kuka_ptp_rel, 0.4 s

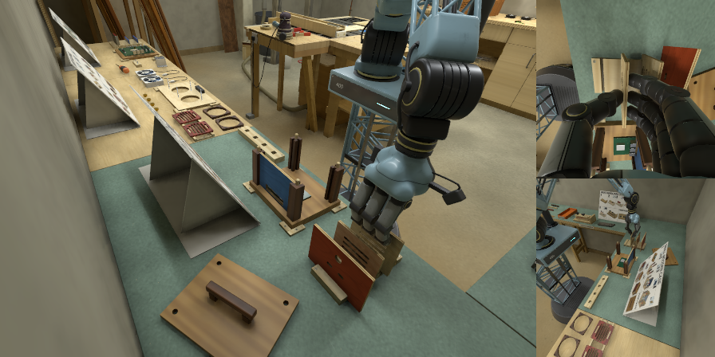R joints -40 34 8 104 -13 39 54, 539 470 126, 9 0 -100, 100 4 9, 1, tips 0 -14 176, 30 9 178, 0 10 178, -30 10 178. Torso joints 545. Base. Camera 949 692 554, -42 -67 -62, -85 52 2

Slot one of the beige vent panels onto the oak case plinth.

PTP_REL {A1 0.23, A2 -1.47, A3 0.32, A4 -0.45, A5 0.47, A6 1.89, A7 -0.48}
GRIP(0.0)
